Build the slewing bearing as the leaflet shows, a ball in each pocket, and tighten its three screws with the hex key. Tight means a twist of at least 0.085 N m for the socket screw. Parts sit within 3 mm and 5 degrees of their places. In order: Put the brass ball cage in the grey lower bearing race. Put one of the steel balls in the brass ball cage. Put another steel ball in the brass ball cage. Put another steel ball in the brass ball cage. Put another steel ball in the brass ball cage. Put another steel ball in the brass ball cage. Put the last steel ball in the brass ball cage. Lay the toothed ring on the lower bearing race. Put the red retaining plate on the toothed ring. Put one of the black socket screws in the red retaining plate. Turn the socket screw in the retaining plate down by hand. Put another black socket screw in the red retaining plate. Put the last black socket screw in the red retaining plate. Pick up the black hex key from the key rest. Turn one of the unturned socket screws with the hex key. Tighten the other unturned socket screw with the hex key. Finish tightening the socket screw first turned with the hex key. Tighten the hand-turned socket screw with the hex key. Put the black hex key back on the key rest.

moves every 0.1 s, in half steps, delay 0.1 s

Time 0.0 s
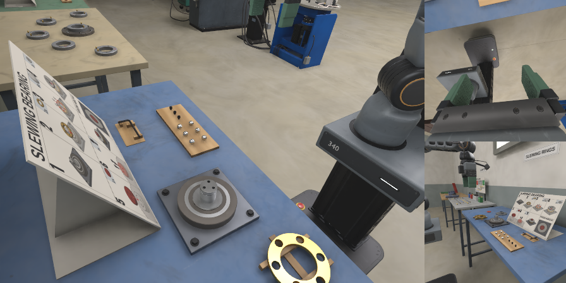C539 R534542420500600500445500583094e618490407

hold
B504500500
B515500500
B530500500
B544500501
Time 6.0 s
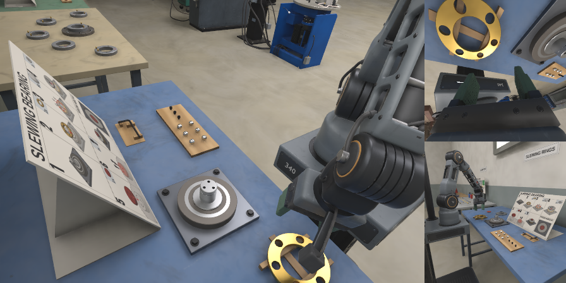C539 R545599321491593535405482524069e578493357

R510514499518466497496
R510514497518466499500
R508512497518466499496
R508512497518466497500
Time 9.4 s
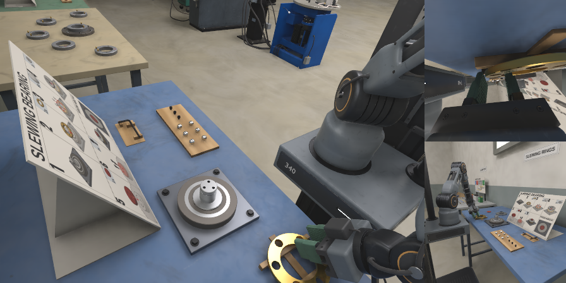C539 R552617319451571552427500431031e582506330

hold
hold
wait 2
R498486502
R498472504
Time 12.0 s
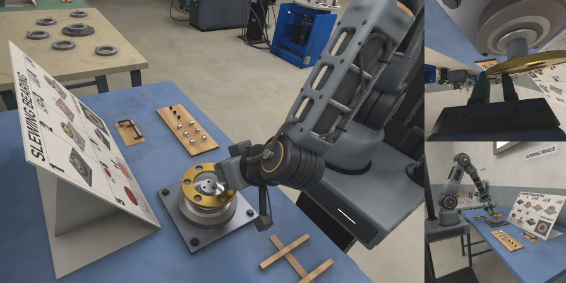C539 R511601349461571559417500445025e566497354

hold
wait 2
R498502500
R498504502
R498508502
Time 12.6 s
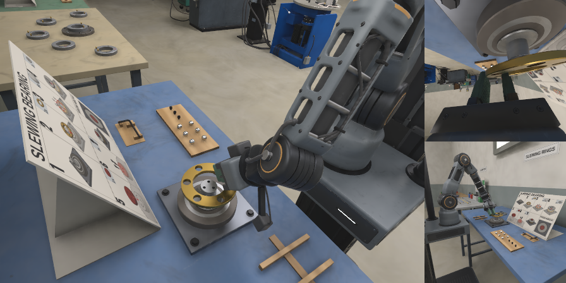C539 R511602349461571559417500445025e565497354

R500510500
R500510500
R500510498
R500510500
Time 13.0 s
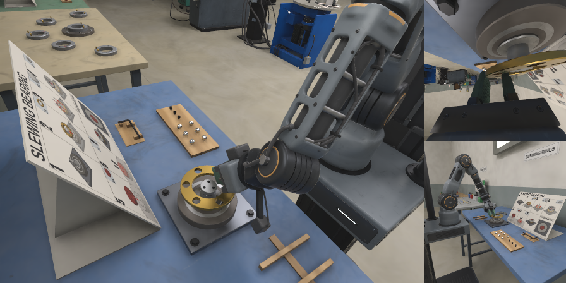C539 R510604349461571559417500445025e564498353

R500510500
R500510500
R500510500
R500508498
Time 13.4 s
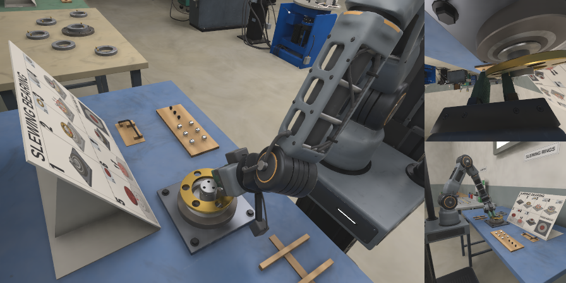C539 R510606349461571559417500445025e562499351

R500508498
R500508500
R500510500
R500510500
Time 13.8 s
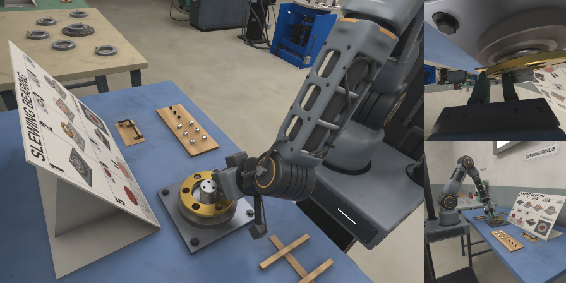C539 R510609349461571559417500445025e561500350

R500506500
R500498500
hold
hold
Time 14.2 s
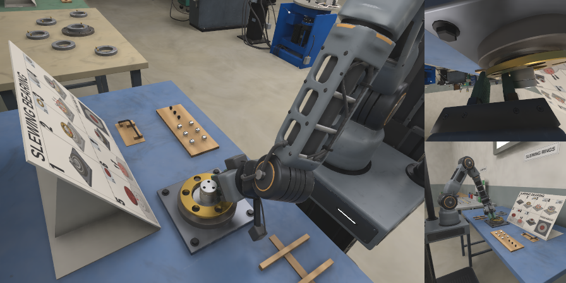C539 R510610349461571559417500445025e560501349

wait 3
R500498498
hold
R500500498
R500502498
R500504498
R500504498
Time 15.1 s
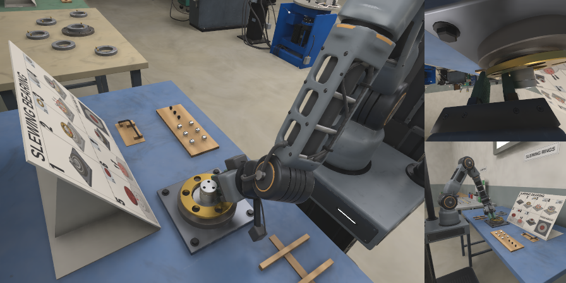C539 R511610349461571559417500445025e560501349

hold
R500502498
R500498500
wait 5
R500498498
R500500498
R500502500
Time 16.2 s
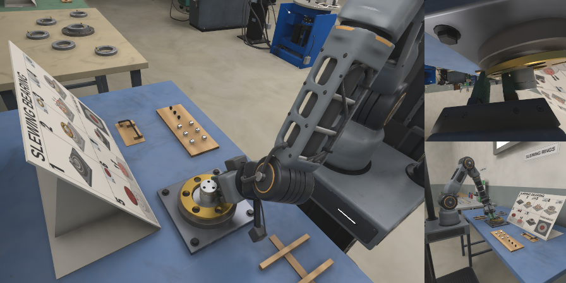C539 R511611349461571559417500445025e560501349

hold
R500498500
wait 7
R502500502
hold
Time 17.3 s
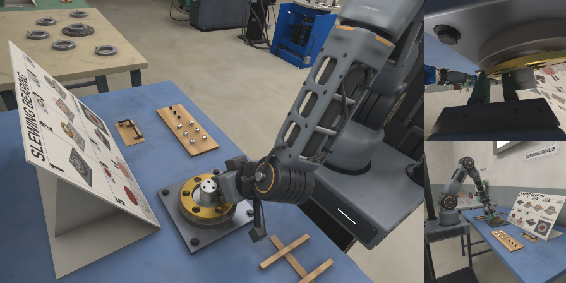C539 R511611349461571559417500445025e560501349

hold
hold
R500502500
hold
R500498500
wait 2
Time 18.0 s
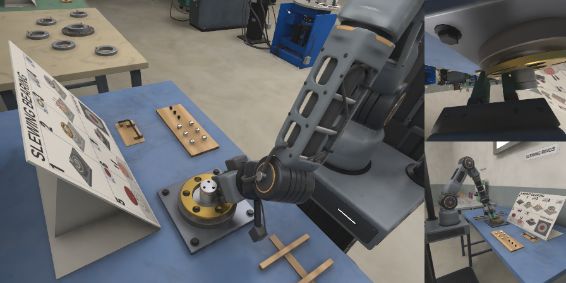C539 R511611349461571559417500445025e560501349

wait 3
R500500500500500500514
R500500500500500500503
hold
R500498502
hold
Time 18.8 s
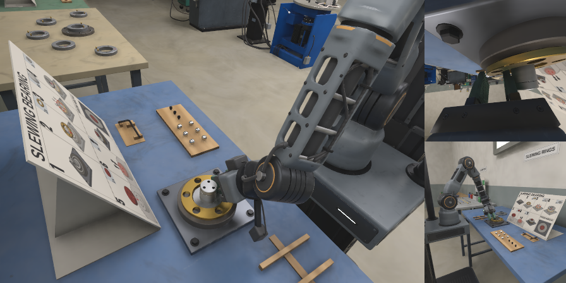C539 R511611350461571559417501445031e560501349

hold
hold
hold
R502482496
R506462496498502500500
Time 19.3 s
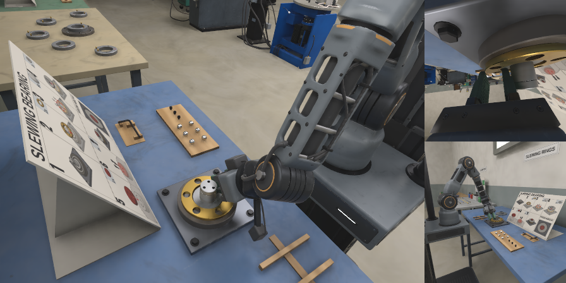C539 R511610350461571559417500445028e560501349

R506448504494510500500
R503446516490520495500
R496454530488528493500
R493464542484532493500
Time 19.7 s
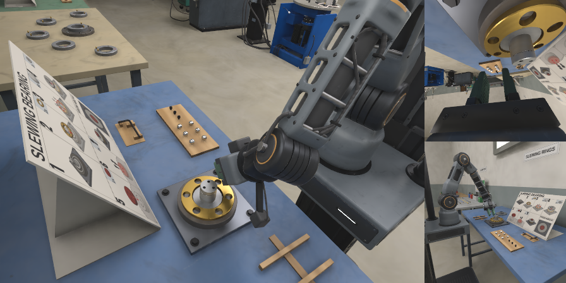C539 R512600351468574559412499453028e566496356

R489480543482534495500
R487492539482534499500
R488500533484534503500
R490502531484534505500
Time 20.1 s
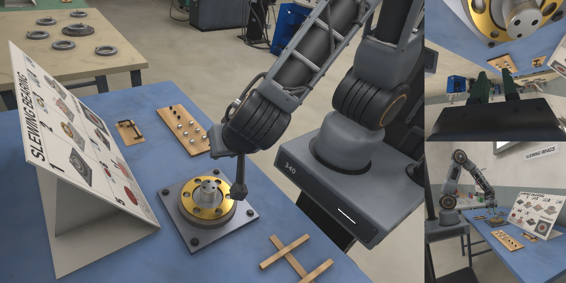C539 R509596360484582555403497476028e567494363

R490502531482534505500
R488504529482532505503
R488504527481532507500
R490504525481534507500
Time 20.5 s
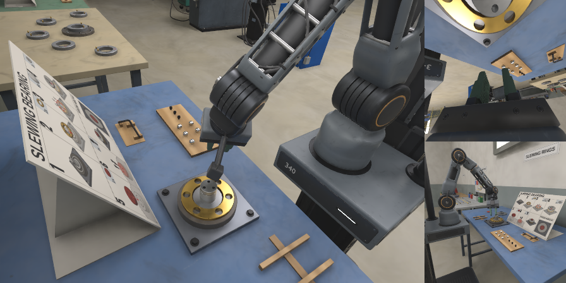C539 R507597366493589546400492501028e566494367

R490504525482534505500
R488504527482532505497
R486506527481532507500
R486508527481532507500
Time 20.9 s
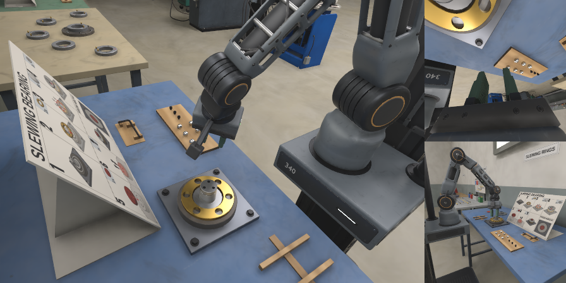C539 R505598372499594534404490526031e565493371

R484510527482532505506
R482512527482534505514
R482512529484534505500
R482512531484532505500
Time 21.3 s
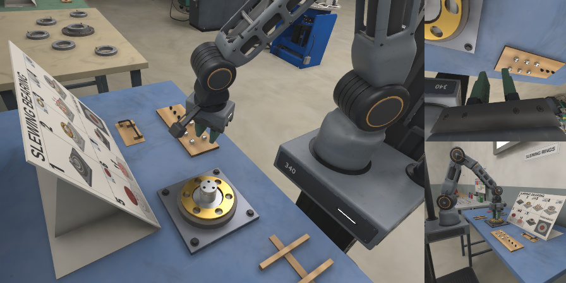C539 R501600377502598521414492550027e563494375

R480512533481532507500
R478514532481534507493
R476514532481534507500
R473516534484532505500
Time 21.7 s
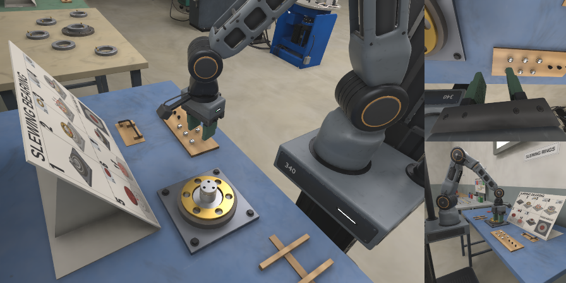C539 R497603384502600507429496570041e559495379

R475528534488526503500
R480538531494520502500
R484538523500514502500
R489528517502510500500
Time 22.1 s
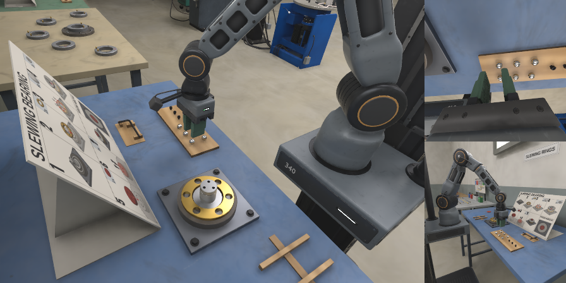C539 R492609391500600500442501582026e552499383

R493514508
R498504502
R500500500500500502500
hold
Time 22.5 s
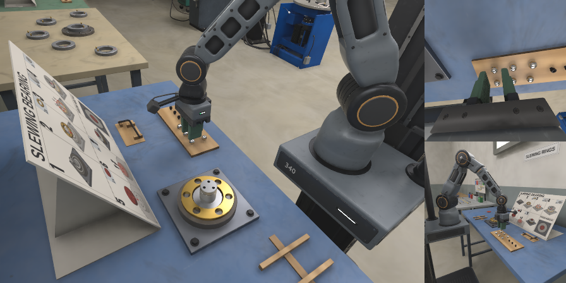C539 R491612392500600500445500583026e549501384

hold
R502504498
R502512498500500500503
R502522498
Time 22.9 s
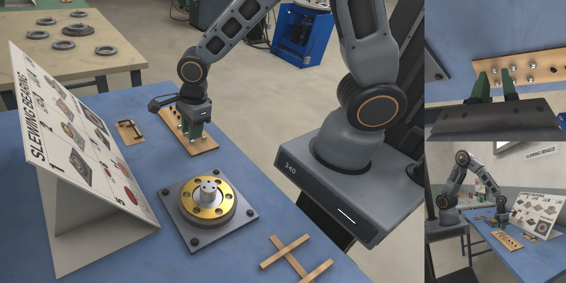C539 R491613392500600500445500583026e549501384

R500526498
R500526498500500500496
R500524500
R500518500
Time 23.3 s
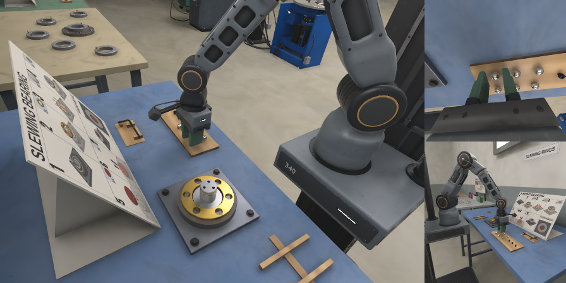C539 R491618392500600500445500584029e546503385

R500510500
hold
R500502500
R500500500500500500488
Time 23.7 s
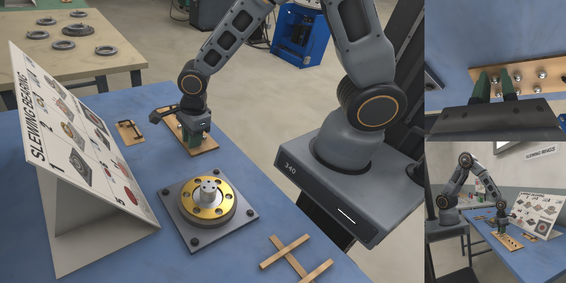C539 R491620392500600500445500584023e544504385

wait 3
R500500500500500500495
hold
hold
R500484496
R500466494
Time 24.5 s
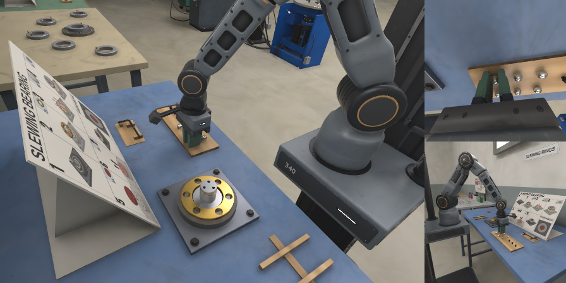C539 R491620392500600500445500584015e544504385

R503450486500498500500
R508444475500494498500
R509446457500486498500
R510452441500478500500
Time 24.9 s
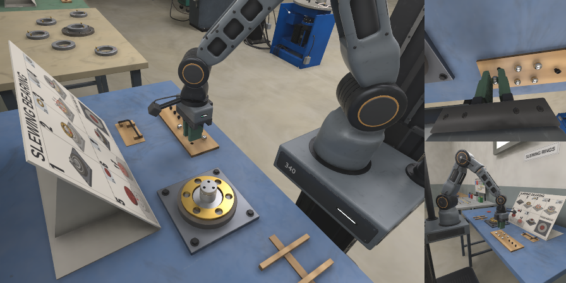C539 R492611389500600500443500582015e550500383

R510462422500476500500
R509470408498476500500
R509478400498474500500
R507484400498474500500
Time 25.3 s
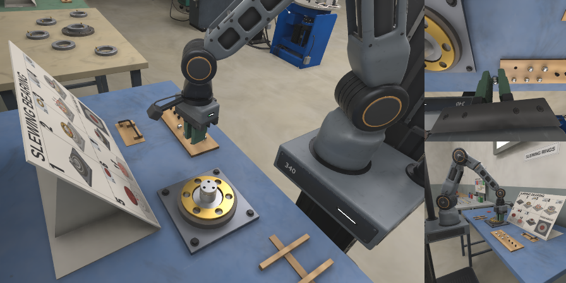C539 R494602374500600501431499572015e557496377

R509490398500478500500
R507496398500482500500
R506504396498484500500
R502510396498484498500
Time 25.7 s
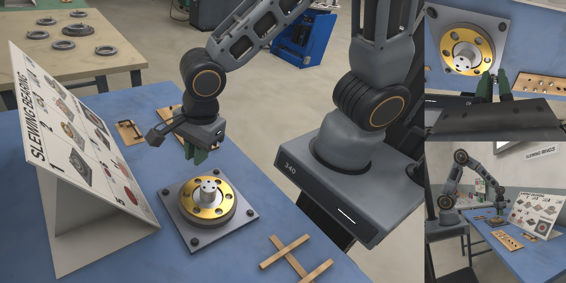C539 R496600353499600501420499560015e559496370

R502514410498484498500
R503520428500486500500
R505532454
R504542476
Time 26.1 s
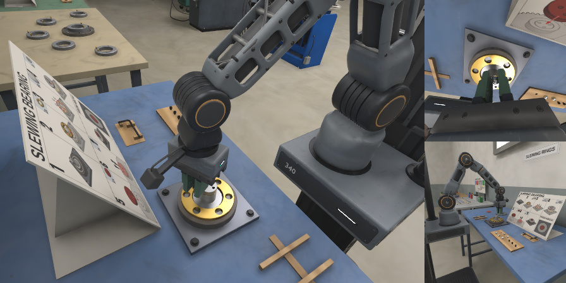C539 R497602334500600501414500550015e556499362

R503540490498500500500
R502530496
R502516498
hold
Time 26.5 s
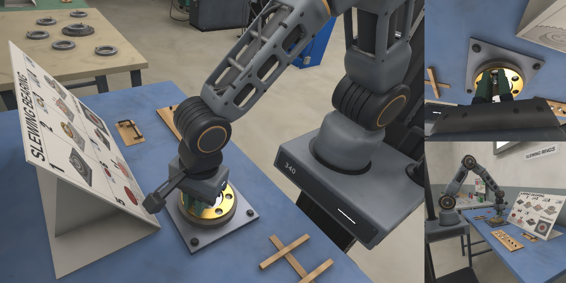C539 R497610330500600500413500550015e552502359

hold
hold
R500506500
R500514500
R500516500
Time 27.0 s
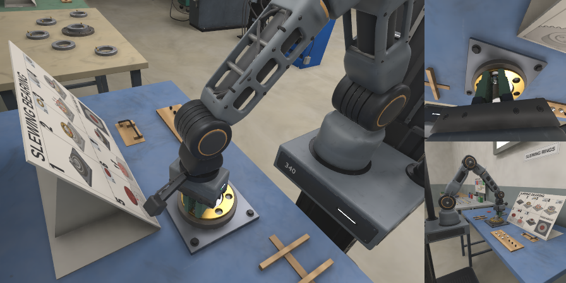C539 R497611330500600500413500550015e551502358

R500510500500500500514
R500506500500500500505
hold
hold
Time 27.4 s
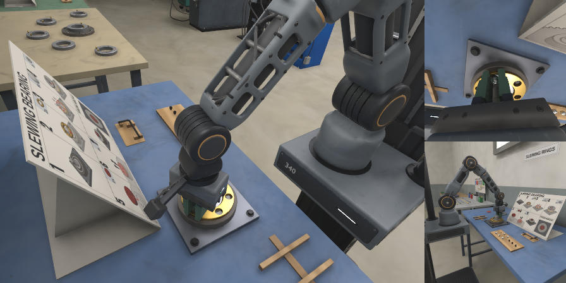C539 R497613330500600500413500550015e550503358

hold
hold
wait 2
R502486500
R502468502500500500503
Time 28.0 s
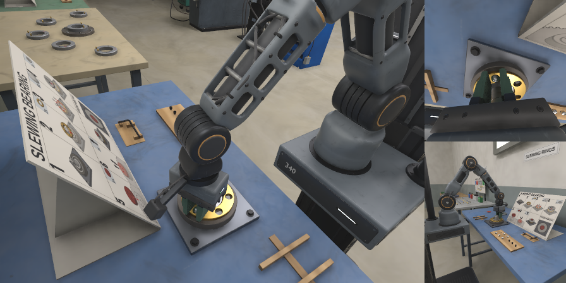C539 R497613330500600500413500550020e550503358

R501444516500504500500
R500436534500510500500
R500452558500518500500
R502478578500524500500
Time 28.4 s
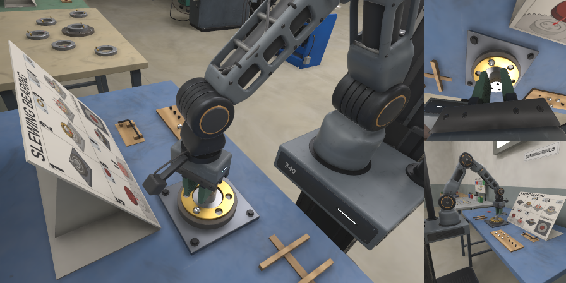C539 R498602335500600500416500554023e556499362

R501494592500526500500
R501498600500526500500
R503500602502526500500
R505504603502528500500
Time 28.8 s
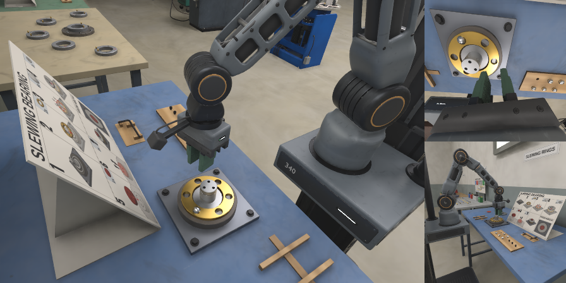C539 R498600355500600499427500569023e560495370

R504510605500528500500
R502518606500528500500
R502528604502526500500
R505536601502526498500
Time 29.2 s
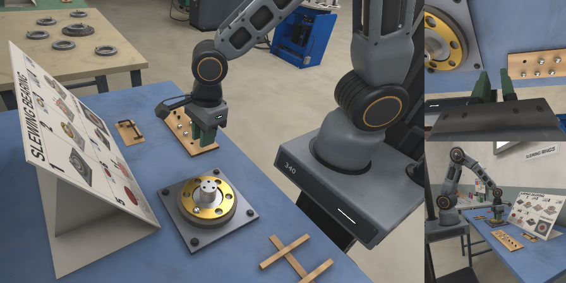C539 R499603376500600499443501582023e561495377

R505542591502528498500
R504546577502526500500
R504550554502516500500
R502552534502508500500
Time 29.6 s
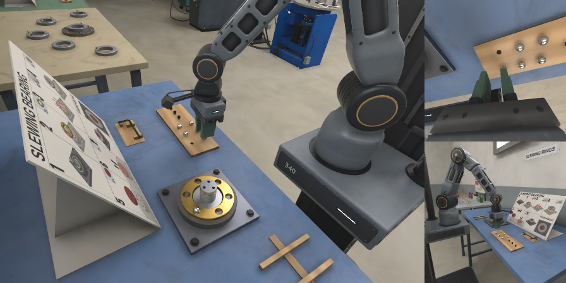C539 R500612394500600500459500591023e555497384

R499544516
R498530506
R498514500
hold
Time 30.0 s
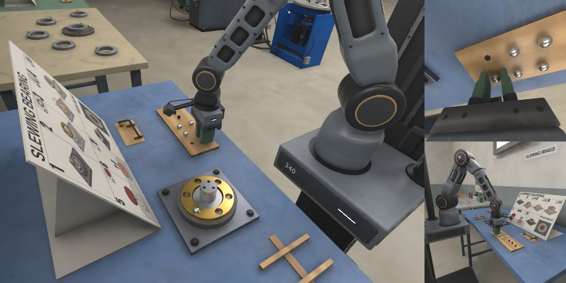C539 R500620397500600500460500592023e549501387

hold
R500500500500500500488
hold
hold
hold
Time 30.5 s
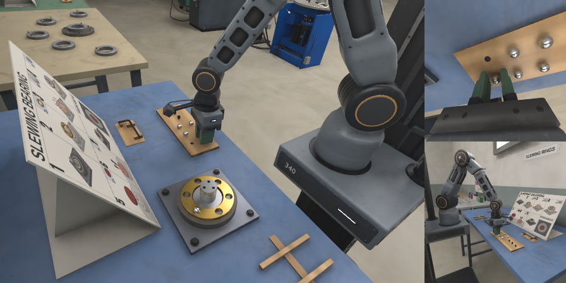C539 R500620397500600500460500592020e548501387

hold
hold
R500502498500500500495
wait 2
R500486498
R498470494
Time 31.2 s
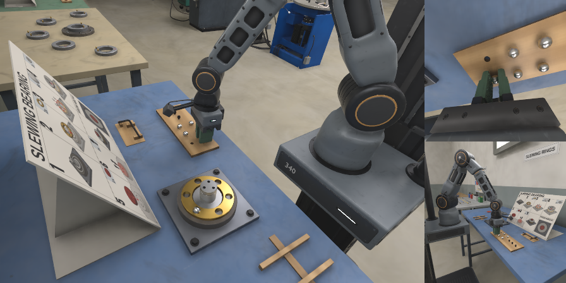C539 R500620397500600501460499592015e549501387

R495456480498502500500
R491454463500506500500
R488454441500510500500
R488460421500512500500
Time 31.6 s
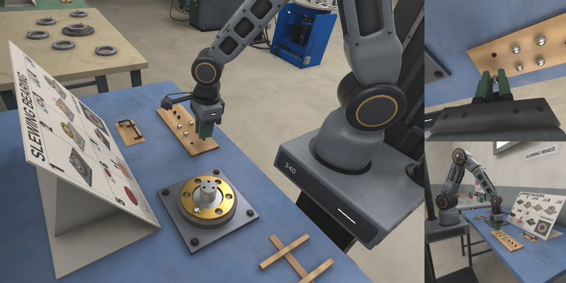C539 R499612393500600500462500593015e554498384

R487470407498512500500
R487480401498512500500
R487490401500512500500
R487496403500512500500
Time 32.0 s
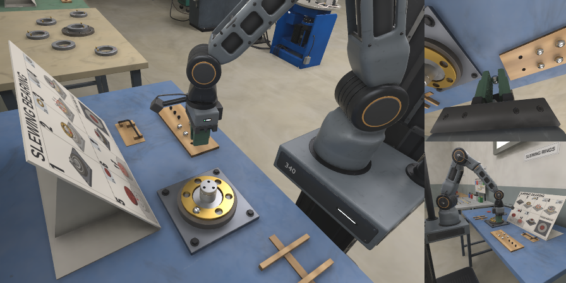C539 R496605375500600500470500595015e557496377

R485500401498512500500
R485504401498512500500
R487506407498512500500
R488510417498512500500
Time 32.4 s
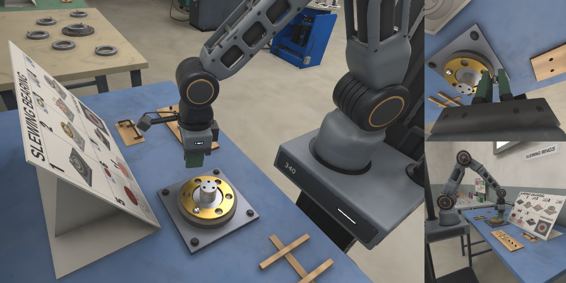C539 R493605354500600501479499598015e554498370

R490522439498508500500
R495534464500504502500
R497536484500502502500
R498528494500502500514
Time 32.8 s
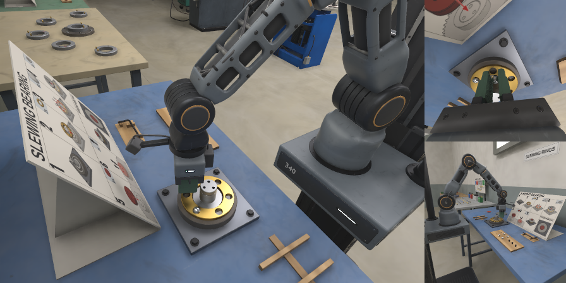C539 R492609341500600500485500599015e550502363

R500514500500500500505
R500504500
hold
hold
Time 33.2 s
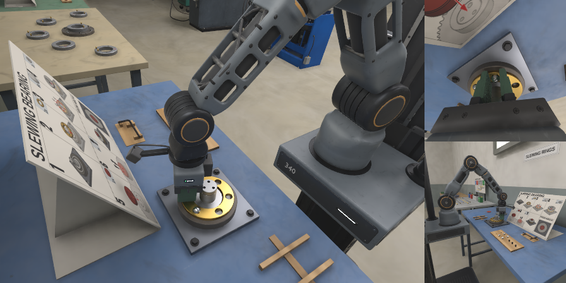C539 R491613340500600500485500599020e548503362

hold
hold
hold
R500486500
R500472504500498500504
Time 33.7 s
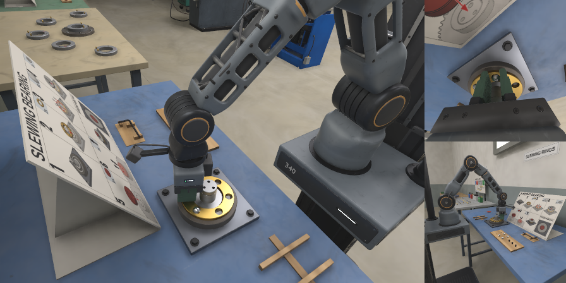C539 R491613340500600500485500599020e548503362

R499466520500492500500
R497472540500484500503
R493478568500480500500
R492482590500478500500
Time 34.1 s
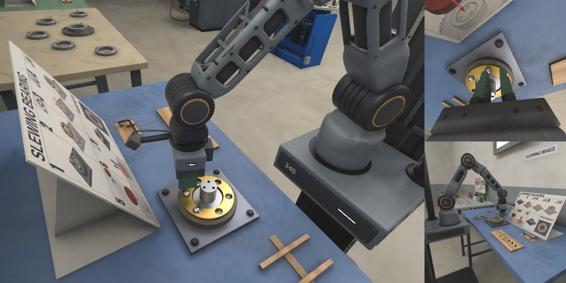C539 R491606346500600500477500597020e551501365

R491490598500476500500
R489498593500476500500
R489504591500476500500
R491508594500474498500
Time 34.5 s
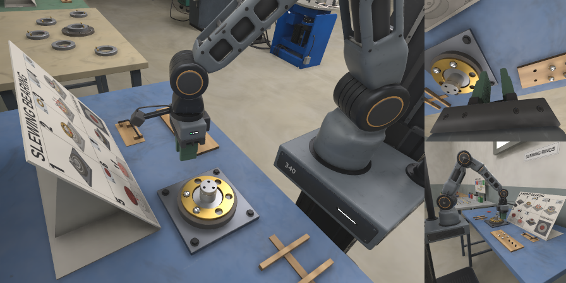C539 R489605365500600500461500592023e552499373

R491512596502474500500
R489516593502474500500
R488518587502476500500
R488520581502476500500
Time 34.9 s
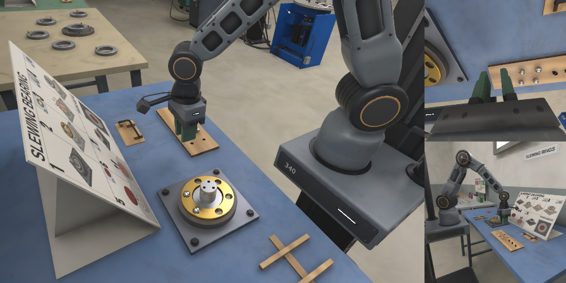C539 R487607385500600500445500583023e550500380

R491524568500476500500
R494528556500478500500
R497538538502486500500
R498546522
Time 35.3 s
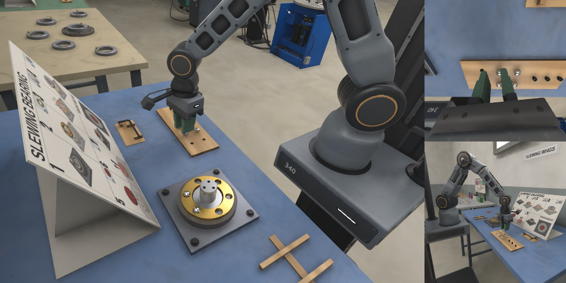C539 R485613399500600500432501573023e546503387

R499540510
R500526502
R500512500
hold
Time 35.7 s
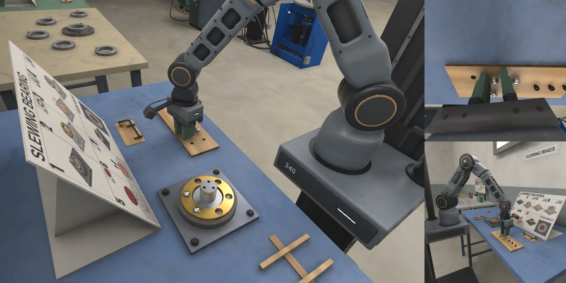C539 R485620400500600500431500573023e541507389

R500500500
R500498498500500500488
hold
R500500500
hold
